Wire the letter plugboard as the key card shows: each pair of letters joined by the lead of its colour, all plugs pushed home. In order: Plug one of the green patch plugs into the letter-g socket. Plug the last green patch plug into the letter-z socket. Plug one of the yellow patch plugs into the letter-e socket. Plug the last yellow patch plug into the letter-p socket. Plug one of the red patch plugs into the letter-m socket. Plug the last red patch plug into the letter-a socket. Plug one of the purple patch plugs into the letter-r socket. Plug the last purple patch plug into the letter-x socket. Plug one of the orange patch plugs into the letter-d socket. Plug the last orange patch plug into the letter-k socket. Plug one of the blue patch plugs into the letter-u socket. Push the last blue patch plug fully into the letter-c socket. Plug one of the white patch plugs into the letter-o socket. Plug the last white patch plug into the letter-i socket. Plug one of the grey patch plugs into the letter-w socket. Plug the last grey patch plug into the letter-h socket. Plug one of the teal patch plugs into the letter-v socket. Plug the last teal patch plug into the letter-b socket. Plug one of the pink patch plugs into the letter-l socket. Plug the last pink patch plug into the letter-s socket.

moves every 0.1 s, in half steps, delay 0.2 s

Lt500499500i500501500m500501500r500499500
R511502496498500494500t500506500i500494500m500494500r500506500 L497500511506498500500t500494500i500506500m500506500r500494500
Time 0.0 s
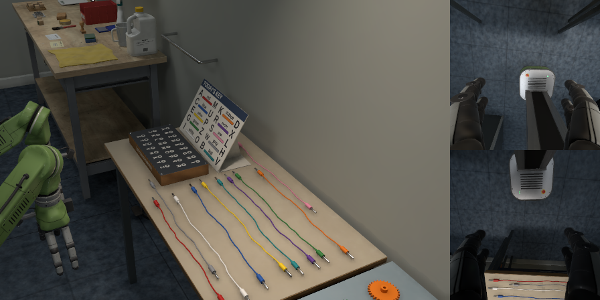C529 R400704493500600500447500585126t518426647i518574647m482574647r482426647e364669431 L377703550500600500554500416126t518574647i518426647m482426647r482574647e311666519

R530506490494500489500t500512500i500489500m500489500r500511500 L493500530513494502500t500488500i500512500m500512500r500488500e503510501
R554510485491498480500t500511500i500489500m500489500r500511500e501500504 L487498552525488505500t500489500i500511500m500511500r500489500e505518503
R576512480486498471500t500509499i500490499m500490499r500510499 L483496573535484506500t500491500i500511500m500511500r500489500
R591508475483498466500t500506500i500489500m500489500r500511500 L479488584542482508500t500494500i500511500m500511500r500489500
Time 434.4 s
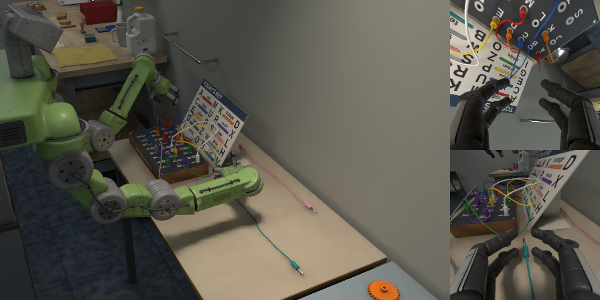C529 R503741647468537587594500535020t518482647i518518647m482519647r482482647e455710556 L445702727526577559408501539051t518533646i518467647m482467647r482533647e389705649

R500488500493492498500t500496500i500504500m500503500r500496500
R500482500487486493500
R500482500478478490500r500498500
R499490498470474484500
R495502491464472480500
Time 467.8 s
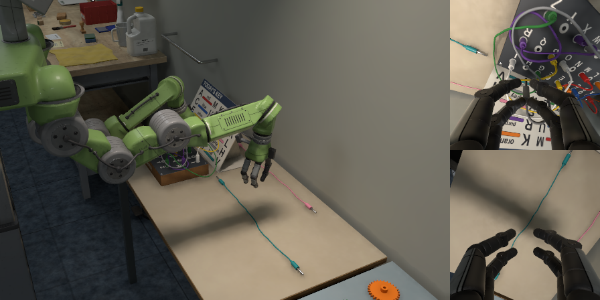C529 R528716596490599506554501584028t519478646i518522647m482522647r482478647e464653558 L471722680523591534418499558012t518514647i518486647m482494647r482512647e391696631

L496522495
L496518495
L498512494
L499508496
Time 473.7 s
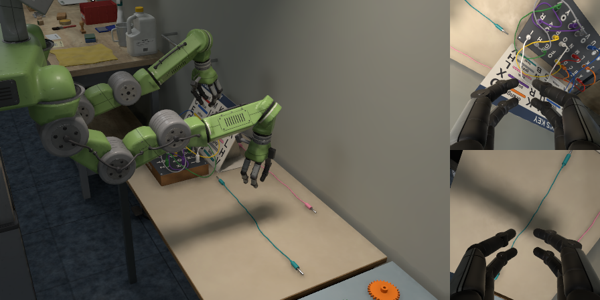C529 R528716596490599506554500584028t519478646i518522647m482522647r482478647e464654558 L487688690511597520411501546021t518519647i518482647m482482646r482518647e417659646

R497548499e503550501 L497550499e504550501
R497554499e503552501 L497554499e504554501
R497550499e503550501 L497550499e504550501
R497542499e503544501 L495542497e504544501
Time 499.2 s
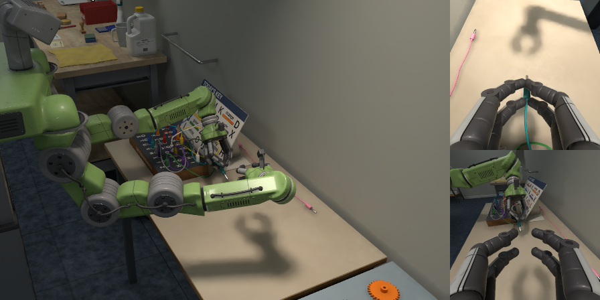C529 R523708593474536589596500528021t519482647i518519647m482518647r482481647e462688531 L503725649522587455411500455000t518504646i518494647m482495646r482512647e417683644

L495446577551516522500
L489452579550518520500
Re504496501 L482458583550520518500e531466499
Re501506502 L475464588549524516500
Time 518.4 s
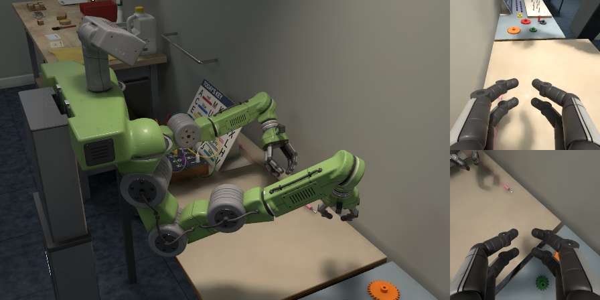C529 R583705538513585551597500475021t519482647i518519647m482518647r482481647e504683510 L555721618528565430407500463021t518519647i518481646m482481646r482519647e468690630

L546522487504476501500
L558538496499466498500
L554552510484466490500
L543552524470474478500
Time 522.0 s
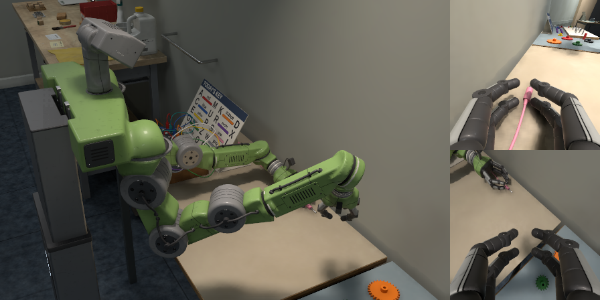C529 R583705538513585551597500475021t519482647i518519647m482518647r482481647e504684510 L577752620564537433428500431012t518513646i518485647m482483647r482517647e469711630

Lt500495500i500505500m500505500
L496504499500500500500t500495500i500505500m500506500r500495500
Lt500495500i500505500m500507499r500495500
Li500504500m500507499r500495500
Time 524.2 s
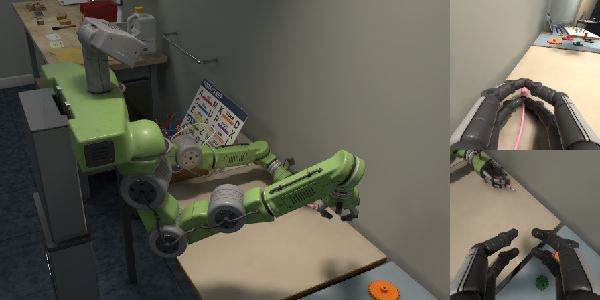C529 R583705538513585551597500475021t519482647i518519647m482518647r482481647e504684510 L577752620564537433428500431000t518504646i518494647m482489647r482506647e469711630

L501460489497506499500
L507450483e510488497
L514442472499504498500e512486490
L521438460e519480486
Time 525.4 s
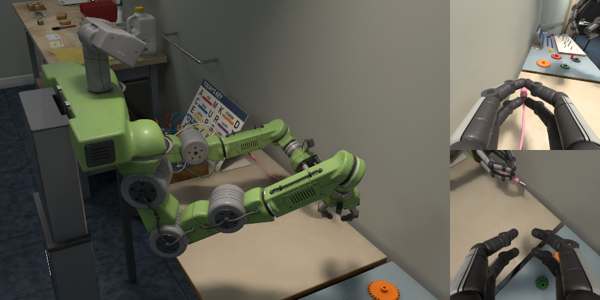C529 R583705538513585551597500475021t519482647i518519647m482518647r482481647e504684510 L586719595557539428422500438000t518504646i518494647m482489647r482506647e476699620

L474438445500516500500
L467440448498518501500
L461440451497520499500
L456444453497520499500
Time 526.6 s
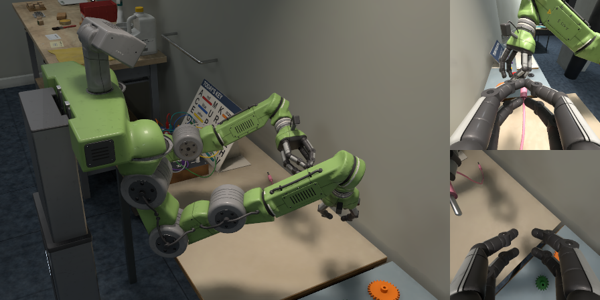C529 R583705538513585551597500475021t519482647i518519647m482518647r482481647e504683510 L558685564525537411404500473000t518504646i518494647m482489647r482506647e471691610

L427468475497520499500
L432474478498518501500
L441476481499514503500
L454482487500512500500
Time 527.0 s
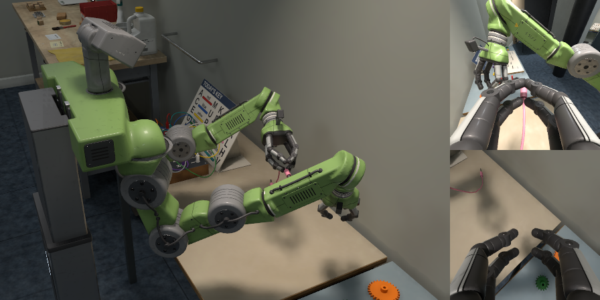C529 R583705537513585551597500475021t519482647i518519647m482518647r482481647e504683510 L543678558514536408401500485000t518504646i518494647m482489647r482506647e465690608

L466486492500510500500
L480492496
hold
hold
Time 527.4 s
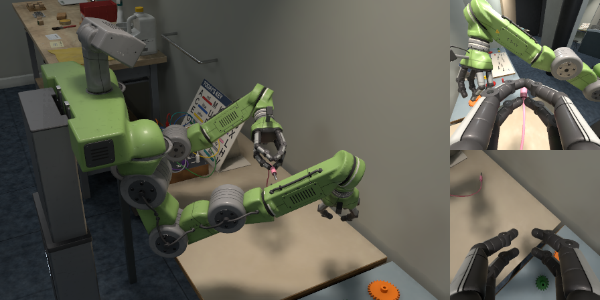C529 R583705537513585551597500475021t519482647i518519647m482518647r482481647e504683510 L536675556508536407400500491000t518504646i518494647m482489647r482506647e463690607

hold
hold
hold
L494500502
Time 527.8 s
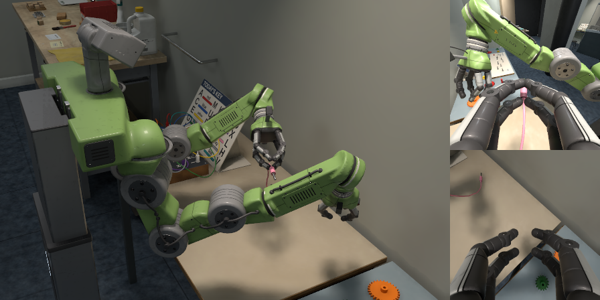C529 R583705538513585551597500475021t519482647i518519647m482518647r482481647e504684510 L536675556508536407400500491000t518504646i518494647m482489647r482506647e463689607

hold
hold
hold
hold
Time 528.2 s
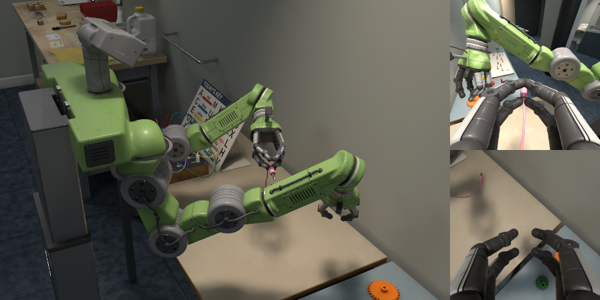C529 R583705538513585551597500475021t519482647i518519647m482518647r482481647e504684510 L535675556508536407400500492000t518504646i518494647m482489647r482506647e463690607

hold
hold
hold
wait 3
R498496501 L498498501
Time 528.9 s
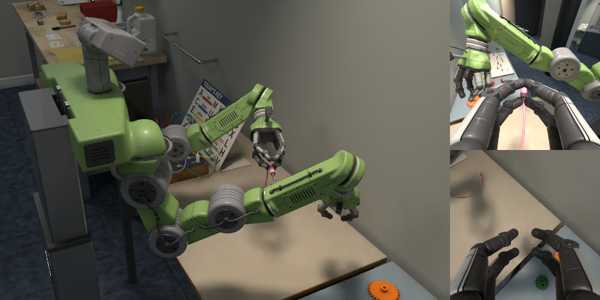C529 R583705538513585551597500475021t519482647i518519647m482518647r482481647e504684510 L535675556508536407400500492000t518504646i518494647m482489647r482506647e463690607

R498488501e503490501 L498488501e504490501
R496472501e503474501 L496472501e503474501
R496456501e503460501 L496458501e503460501
R496446501e504452501 L496448501e504452501
R496446501e504450501 L496446501e504450501
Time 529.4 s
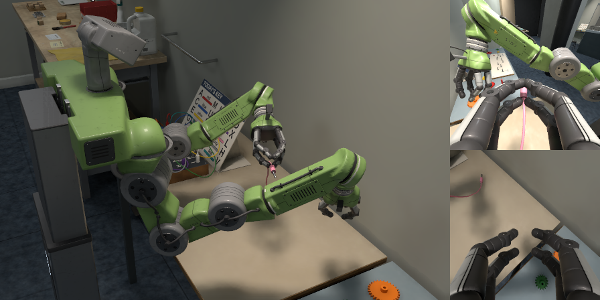C529 R583701538513585551597500475021t519482647i518519647m482518647r482481647e504678510 L536671556508536407400500492000t518504646i518494647m482489647r482506647e463685607

R496450501e503452501 L496450501e503452501
R496454501e502456499 L496456501e503454501
R498454501e502456499 L496456501e503456501
R498460501e502460499 L496462501e503460501
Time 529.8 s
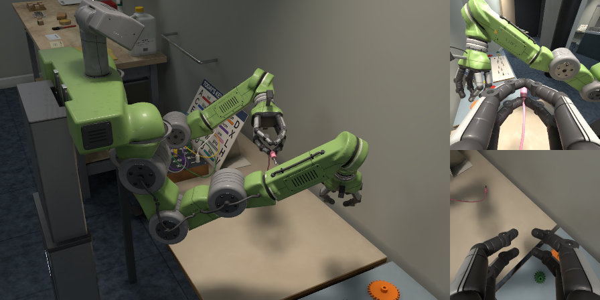C529 R583690538513585551597500475021t519482647i518519647m482518647r482481647e504668510 L535660556508536407400500492000t518504646i518494647m482489647r482506647e463674607

R496474499e502474499 L496474501e498468501
Le498484501
hold
hold
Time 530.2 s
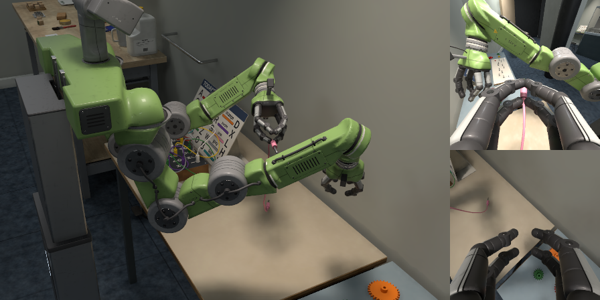C529 R583683537513585551597500475021t519482647i518519647m482518647r482481647e504662510 L535654556508536407400500491000t518504646i518494647m482489647r482506647e462668607

hold
hold
hold
hold
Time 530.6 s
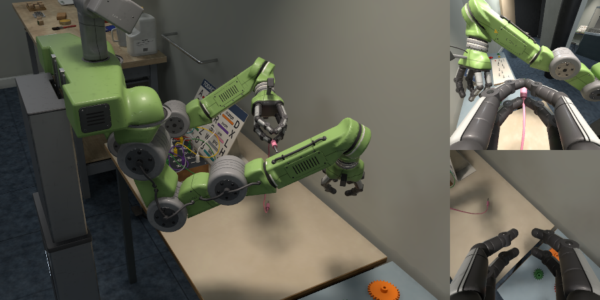C529 R583684537513585551597500475021t519482647i518519647m482518647r482481647e504662510 L536654556508536407400500491000t518504646i518494647m482489647r482506647e462668607

hold
hold
B493502500
B480505500
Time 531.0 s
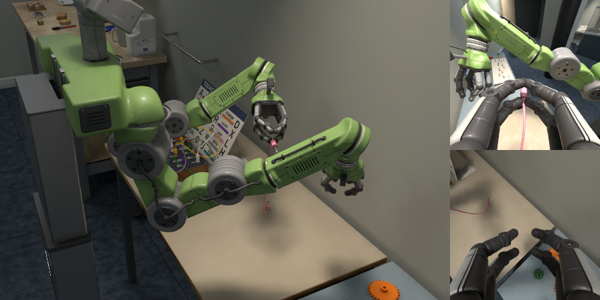C529 R583684537513585551597500475021t519482647i518519647m482518647r482481647e504662510 L535654556508536407400500492000t518504646i518494647m482489647r482506647e462668607

B466509501
B455512501
B446514501
B442515501
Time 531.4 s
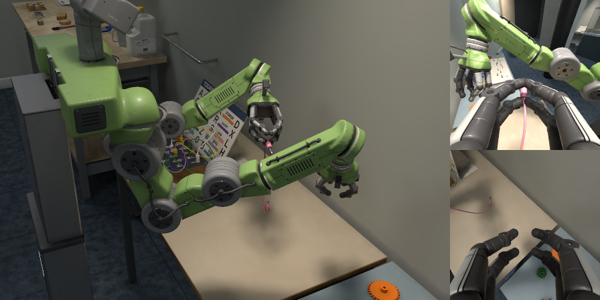C529 R574685536512585551597501475021t519482647i518519647m482518647r482481647e490662508 L527654554508536407400499491000t518504646i518494647m482489647r482506647e449668605

B442515501
B447514501
R508504504 B454512501
B465509501
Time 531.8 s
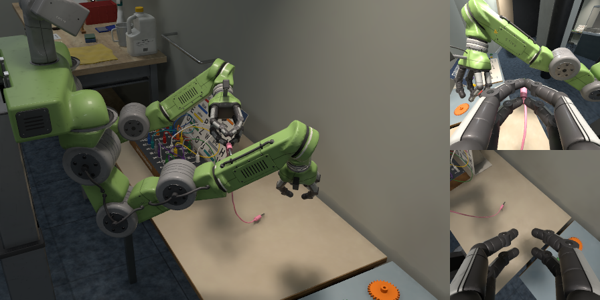C529 R546683531513585551597500475021t519482647i518519647m482518647r482481647e466662503 L499653549508536407400500491000t518504646i518494647m482489647r482506647e424668600

B478505500
B492502500
hold
hold
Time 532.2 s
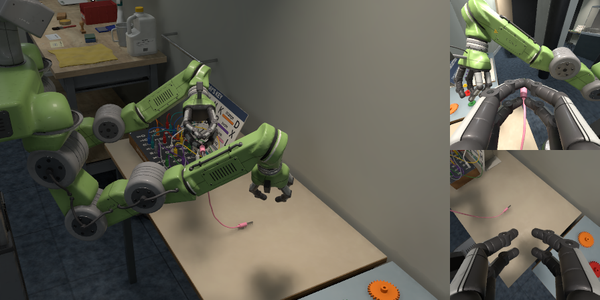C529 R533683528513585551597500475021t519482647i518519647m482518647r482481647e456662501 L485653546509536407400500491000t518504646i518494647m482489647r482506647e414668598

hold
hold
hold
hold
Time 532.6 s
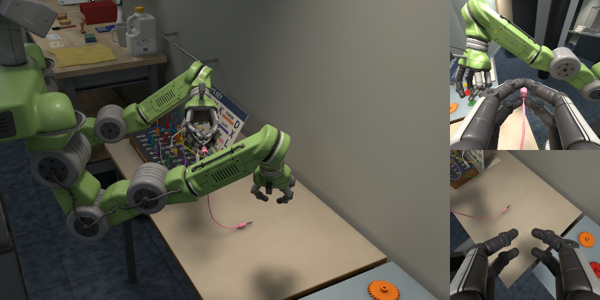C529 R536684529512585551597501475021t519482647i518519647m482518647r482481647e456662501 L488654547508536407400499491000t518504646i518494647m482489647r482506647e414668598

hold
hold
hold
hold
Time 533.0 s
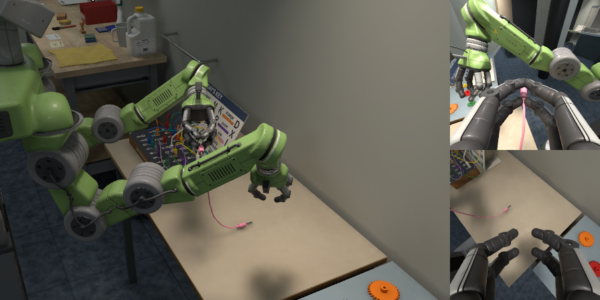C529 R534683528513585551597500475021t519482647i518519647m482518647r482481647e456662501 L487654546508536407400500491000t518504646i518494647m482489647r482506647e414668598

hold
hold
hold
hold
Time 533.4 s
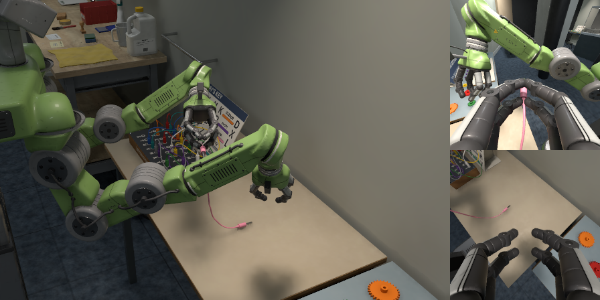C529 R535683529513585551597500475021t519482647i518519647m482518647r482481647e456662501 L487654547508536407400500491000t518504646i518494647m482489647r482506647e414668598

hold
L496514514504494501500
L494530527509486501500
L494546540515478501500
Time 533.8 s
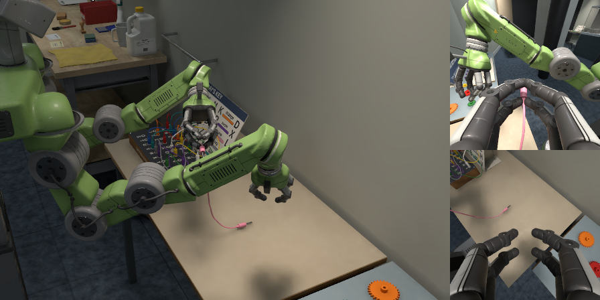C529 R535684529513585551597500475021t519482647i518519647m482518647r482481647e456662501 L487654547509536407400500490000t518504646i518494647m482489647r482506647e413669598

L494558552520472504500
L495570564523468507500
L499578570528466508500
L502578573531468511500
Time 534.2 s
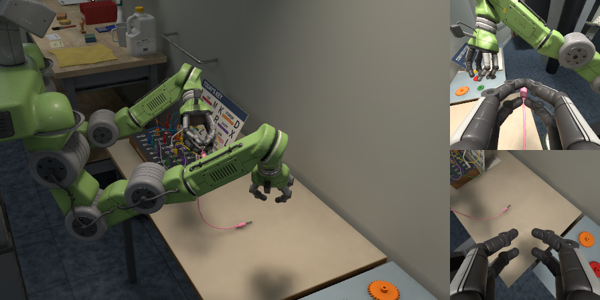C529 R534683529513585551597500476021t519482647i518519647m482518647r482481647e456662501 L487666557524547415404500472000t518504646i518494647m482489647r482506647e404675600

L505576576530470516500
L506574578531470518500
L505572582531472518500
L504566585531476519500
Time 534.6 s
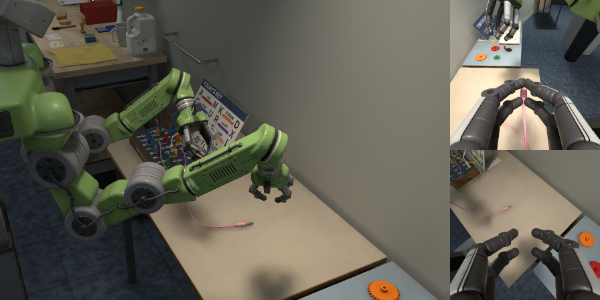C529 R535683529513585551597500475021t519482647i518519647m482518647r482481647e456662501 L489683573537566435413499451000t518504646i518494647m482489647r482506647e399679600

L504562587530480522500
L504556591531484524500
L501552596531488524500
L496546600528494523500
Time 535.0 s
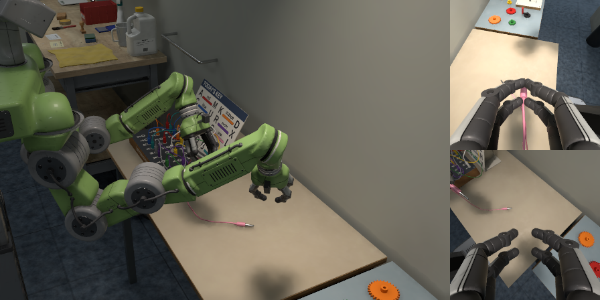C529 R534683529513585551597500475021t519482647i518519647m482518647r482481647e456662501 L490698592534584457423499436000t518504646i518494647m482489647r482506647e402678603

L490538602528500523500
L485528604528506521500
L480522607525510519500
L473516607524518517500e527488533
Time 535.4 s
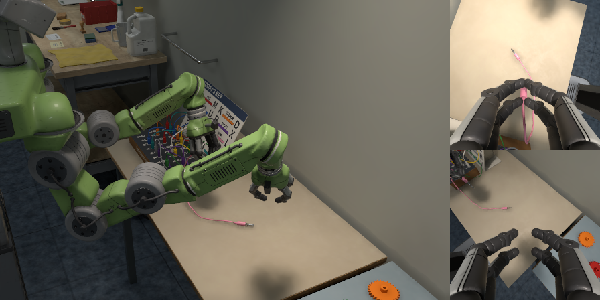C529 R535684529513585551597500475021t519482647i518519647m482518647r482481647e456662501 L489708614520595477425500434000t518504646i518494647m482490647r482506647e408675608

L467508607524524516500e523488533
L462502604523530514500e514486529
L457496602521534512500e503488530
L452494599519538508500e497496530
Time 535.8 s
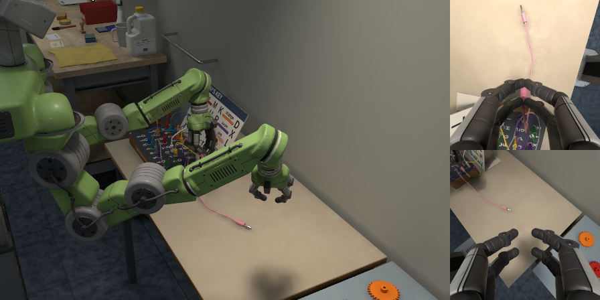C529 R535683529513585551597500475021t519482647i518519647m482518647r482481647e456662501 L483712638505600492416500445000t518504646i518494647m482490647r482506647e412672615

L447490599519542507500e488500527
L442490596518546505500e481502527
L442488594516548503500e476506522
L440488595515550501500
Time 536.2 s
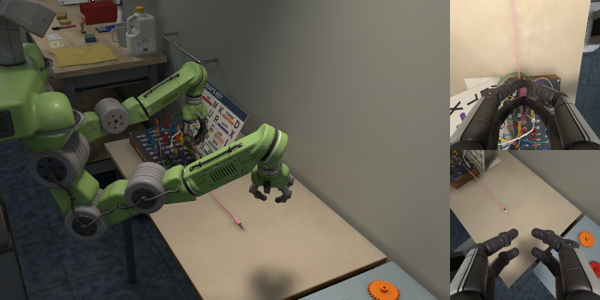C529 R535683529513585551597500475021t519482647i518519647m482518647r482481647e456662501 L473711660498600505404500472000t518504646i518494647m482490647r482506647e409671620

L437488593515552501500
L436490590515554500500
L436494588514556498500
L437496585513556496500
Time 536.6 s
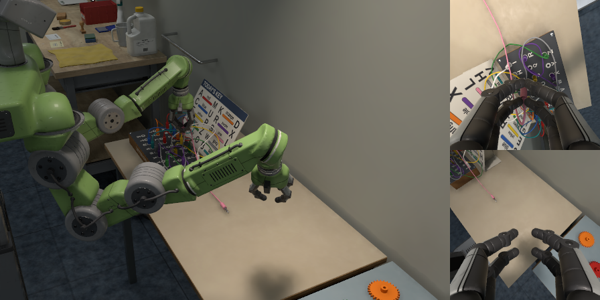C529 R534683529513585551597500475021t519482647i518519647m482518647r482481647e456662501 L460709681502599516400500510000t518504646i518494647m482490647r482506647e402677627

L437498585511556496500
L438502583511556494500
L441508580511556494500
L443516577510556493500
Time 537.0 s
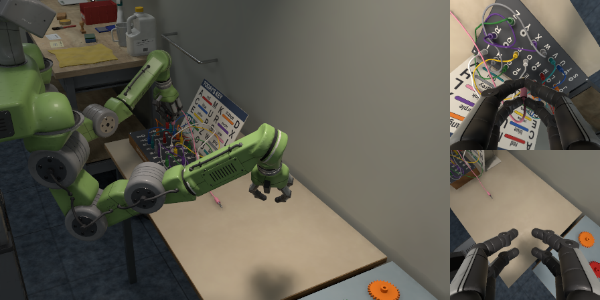C529 R534683529513585551597500475021t519482647i518519647m482518647r482481647e456662501 L447708700513597521413501550000t518504646i518494647m482490647r482506647e394683635

L445522572510554491500
L452532561510548491500
L463540549508540491500
L478538530505524494500
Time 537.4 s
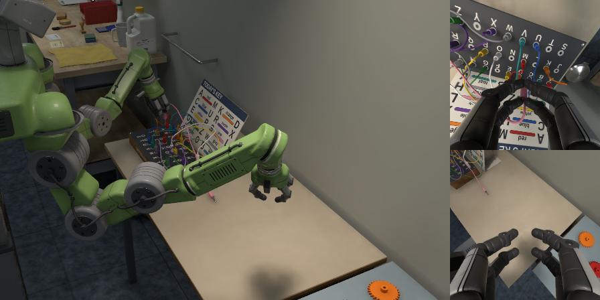C529 R534683529513585551597500475021t519482647i518519647m482518647r482481647e456662501 L436712716527594519440501580000t518504646i518494647m482490647r482506647e386688643

L490530514503512497500m500524488
L497516503
hold
hold
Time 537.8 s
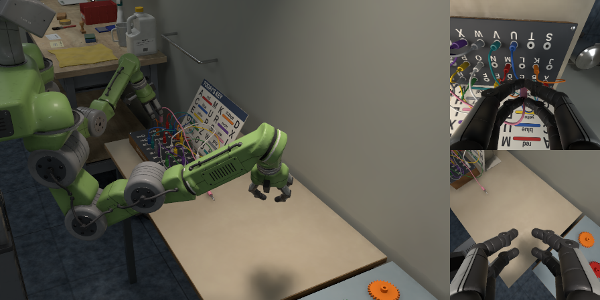C529 R534683529513585551597500475021t519482647i518519647m482518647r482481647e456662501 L432720723533593517454500589000t518504646i518494647m482490647r482506647e384691646

L499498496
hold
hold
Lt500501498i500502498
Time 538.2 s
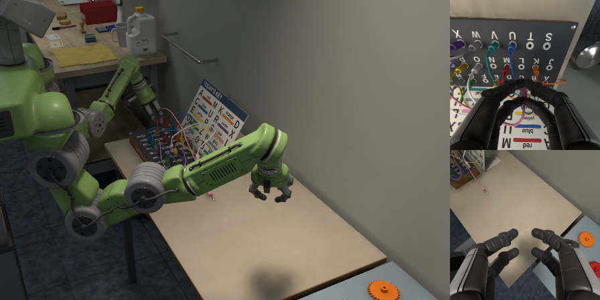C529 R534683529513585551597500475021t519482647i518519647m482518647r482481647e456662501 L432720722533593517454500589000t518504646i518494647m482490647r482506647e384691645

Lt500506500i500496500m500515494r500487494
Lt500506500
Lt500507501i500496500
Li500496500m500515493
Li500495500
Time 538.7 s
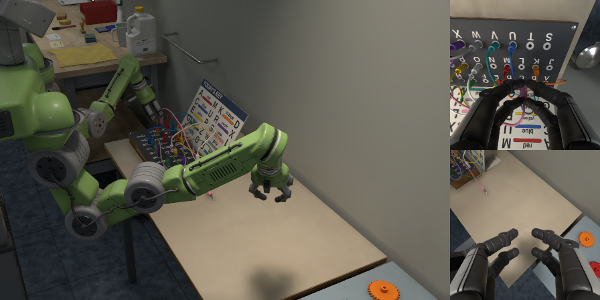C529 R534683529513585551597500475021t519482647i518519647m482518647r482481647e456662501 L432720722533593517454500589004t518510646i518491647m482490648r482506647e384691645

hold
hold
hold
hold
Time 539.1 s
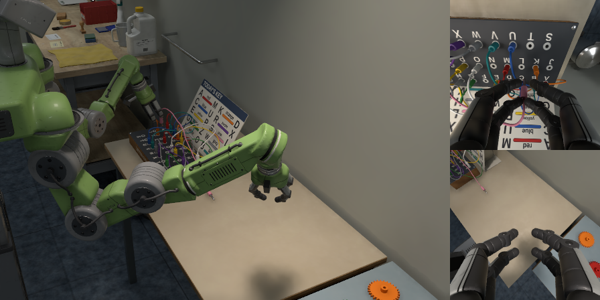C529 R534683529513585551597500475021t519482647i518519647m482518647r482481647e456662501 L432720722533593517454500589012t518514647i518486647m482490648r482506647e384691645

hold
L499498496
hold
hold
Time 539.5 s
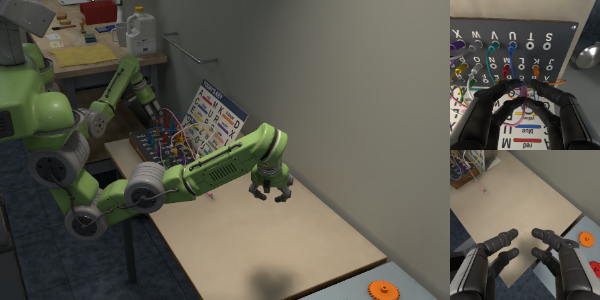C529 R534683529513585551597500475021t519482647i518519647m482518647r482481647e456662501 L432720722533593517454500589013t518514647i518485647m482490648r482506647e384691645

L499498498
hold
L497500497
L493506492498500501500
L490512488
L491518492498500501500
